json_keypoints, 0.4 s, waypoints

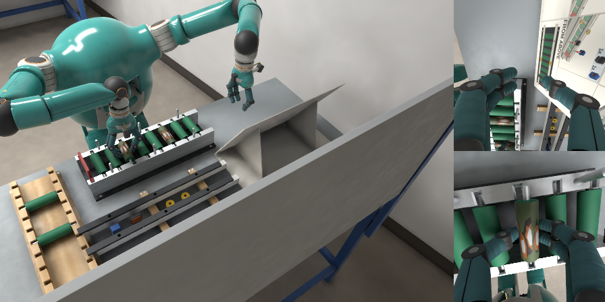R 394 -91 81, 14 -11 -98, -10 -99 9, 24, tips 0 -22 144, 12 19 146, -12 19 146. L 486 307 183, -1 0 -100, 100 0 -1, 35, tips 0 27 145, 12 -25 147, -12 -26 147. Base. Camera 1207 -290 984, -52 40 -75, 56 82 5
{"right": {"points": [377.3, -77.8, 198.7, 396.1, -68.7, 78.4, 391.6, -112.4, 82.6], "thumb": [0.0, -22.2, 144.5], "index": [11.5, 19.0, 145.8], "middle": [-11.5, 19.1, 146.2]}, "left": {"points": [486.9, 307.0, 303.5, 513.7, 307.2, 183.3, 458.3, 307.4, 183.7], "thumb": [0.0, 26.7, 145.4], "index": [11.5, -25.5, 146.9], "middle": [-11.5, -25.9, 146.6]}, "base": [0.0, 0.0, 0.000]}

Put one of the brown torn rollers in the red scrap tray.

{"right": {"points": [377.2, -77.7, 219.7, 395.4, -76.0, 100.2, 392.3, -105.1, 102.9], "thumb": [0.0, -2.6, 136.3], "index": [11.5, 4.6, 140.6], "middle": [-11.5, 3.4, 140.5]}, "left": {"points": [486.8, 307.0, 303.5, 513.5, 307.2, 183.3, 458.3, 307.4, 183.7], "thumb": [0.0, 27.2, 145.3], "index": [11.5, -25.4, 146.9], "middle": [-11.5, -25.8, 146.5]}, "base": [0.0, 0.1, 0.000]}
